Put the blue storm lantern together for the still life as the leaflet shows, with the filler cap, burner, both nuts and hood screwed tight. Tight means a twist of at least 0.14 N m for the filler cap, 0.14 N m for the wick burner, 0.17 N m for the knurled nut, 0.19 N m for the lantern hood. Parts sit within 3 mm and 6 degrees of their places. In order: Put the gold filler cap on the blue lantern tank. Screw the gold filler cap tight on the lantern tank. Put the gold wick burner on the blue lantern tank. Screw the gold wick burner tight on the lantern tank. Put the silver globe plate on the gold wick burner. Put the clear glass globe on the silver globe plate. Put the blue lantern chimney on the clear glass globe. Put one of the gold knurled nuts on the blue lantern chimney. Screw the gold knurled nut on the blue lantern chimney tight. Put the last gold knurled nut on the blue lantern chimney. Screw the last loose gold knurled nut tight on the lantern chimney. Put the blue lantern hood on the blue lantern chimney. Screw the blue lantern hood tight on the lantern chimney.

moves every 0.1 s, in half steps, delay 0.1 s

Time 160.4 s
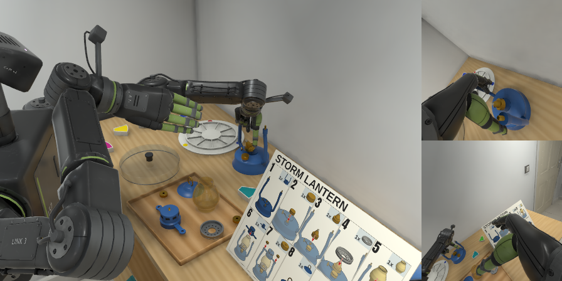C531 R473599455529560575594498465096t515488623i521606624m504606625r487607622l472604602e454599359 L526683565500600500506500400094t515512623i523395625m505411625r490460566l479460559e451637550

hold
hold
hold
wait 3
L492508501501490498500t500494502i500503501m500503500
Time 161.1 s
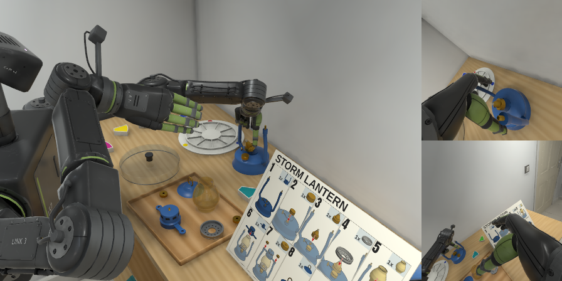C531 R473599455529560575594498465096t515488623i521606624m504606625r487607622l472604602e454599359 L526683565500600500506500400096t515512623i524394624m506394625r490460566l479460559e451637550

L488522503501482498500t500482502i500512501m500512500
L492528501500484500500m500512500
L494528501500490500500i500511500m499512500
L496522499t500491499i500510499m499512500
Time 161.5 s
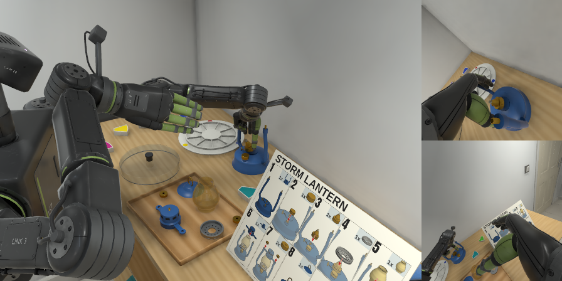C531 R473599455529560575594498465096t515488623i521606624m504606625r487607622l472604602e454599359 L525688565500600500515500401075t515495625i523406626m507405625r490460566l479460559e452639549

L496516499t500489500i500511500m500512500
L498508499500500500500t500494500i500511500m500512500
L498502499t500496500i500505500m500505500
Lt500498500i500505500m500504500
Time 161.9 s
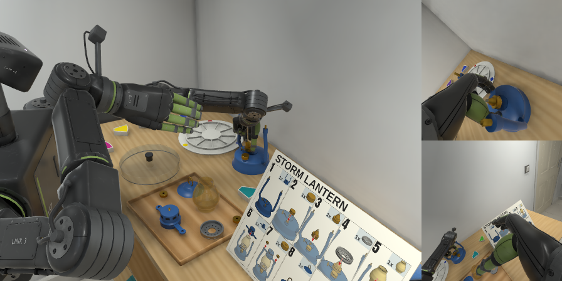C531 R473599455529560575594498465096t515488623i521606624m504606625r487607622l472604602e454599359 L524691566500600500516500401052t515486625i523420626m506420625r490460566l479460559e452642548

Lt500495500i500502500r500500499
Lt500498500m500502500r499500500
L498502499t500493499i500504500m500505499r500500499
L498508499t500501500i500501500m500501500r500500501
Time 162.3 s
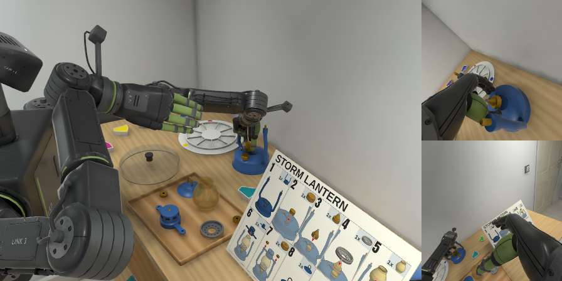C531 R473599455529560575594498465096t515488623i521606624m504606625r487607622l472604602e454599359 L524692566500600500516500401045t515483625i523422625m506422625r490460566l479460559e452642548

L498510499m500499500
L497508498i500498500e501500498
L498506496m500499500e502498497
L498504496
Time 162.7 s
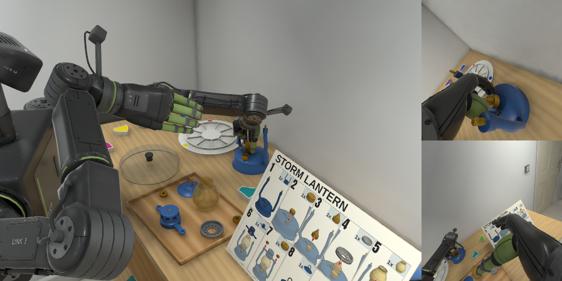C531 R473599455529560575594498465096t515488623i521606624m504606625r487607622l472604602e454599359 L524694565500600500516500401046t515483625i523423625m506423625r490460567l479460559e452642548

L498502496
L497502498
hold
hold
